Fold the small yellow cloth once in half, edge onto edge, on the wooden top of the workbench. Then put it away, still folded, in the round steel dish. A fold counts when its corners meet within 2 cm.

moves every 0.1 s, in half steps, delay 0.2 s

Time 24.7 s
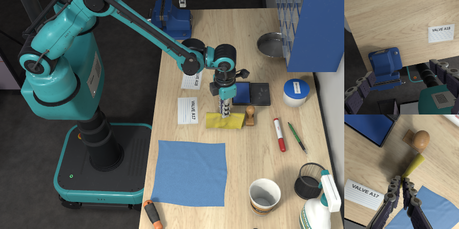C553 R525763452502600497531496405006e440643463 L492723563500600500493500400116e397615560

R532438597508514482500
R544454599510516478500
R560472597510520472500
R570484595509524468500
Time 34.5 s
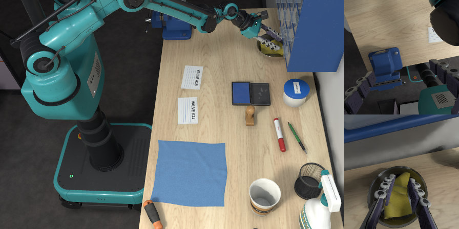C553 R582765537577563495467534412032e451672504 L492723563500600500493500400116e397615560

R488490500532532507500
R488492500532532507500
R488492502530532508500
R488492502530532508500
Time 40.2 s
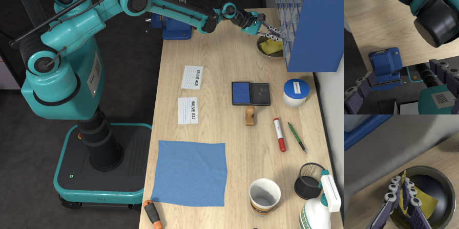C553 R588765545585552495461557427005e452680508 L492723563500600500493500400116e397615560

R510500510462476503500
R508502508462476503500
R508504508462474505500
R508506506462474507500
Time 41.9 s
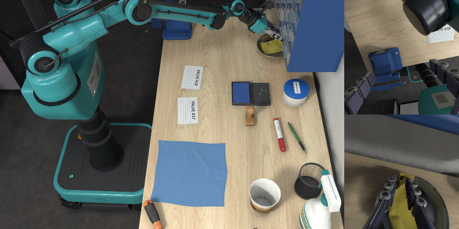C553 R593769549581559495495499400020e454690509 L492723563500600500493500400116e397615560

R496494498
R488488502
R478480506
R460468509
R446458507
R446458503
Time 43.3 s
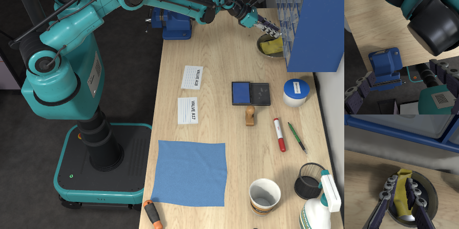C553 R583762550581559495495499400020e450675510 L492723563500600500493500400116e397615560

R481482450502500516500
R463466427504500526500
R445454423505500532500
R427444425507500538500
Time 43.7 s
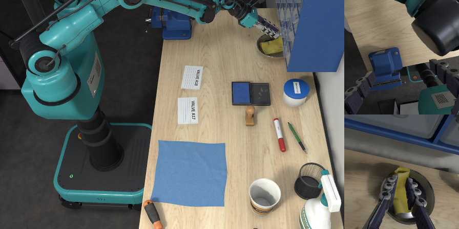C553 R582761547578562495494500400020e449672508 L493723563500600500493500400116e397615560

R417436433507498542500
R411432437509498546500
R413432441509498544500
R427442449507498538500
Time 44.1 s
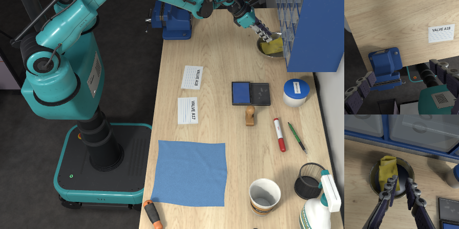C553 R571752534564577498495502400020e444655499 L492723563500600500493500400116e397615560

R445454463504498530500
R468472479
hold
hold
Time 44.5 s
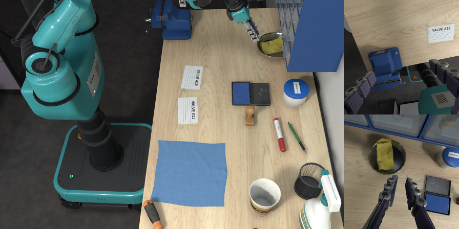C553 R557742525544590502495505400020e438644492 L492723563500600500493500400116e397615560

hold
hold
hold
hold
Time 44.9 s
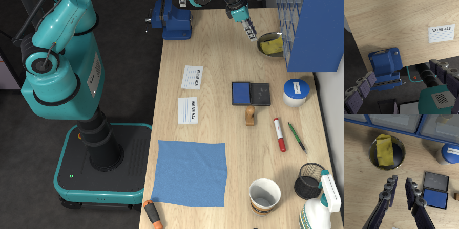C553 R556741524541591503495505400020e437643491 L492723563500600500493500400116e397615560

R498496498
hold
hold
hold
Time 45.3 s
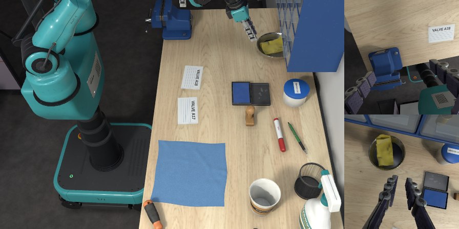C553 R556741524541591502495505400020e437643491 L492723563500600500493500400116e397615560

hold
hold
hold
hold
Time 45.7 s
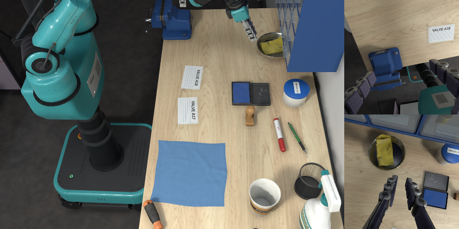C553 R556741524541591502495505400020e437643491 L492723563500600500493500400116e397615560

done
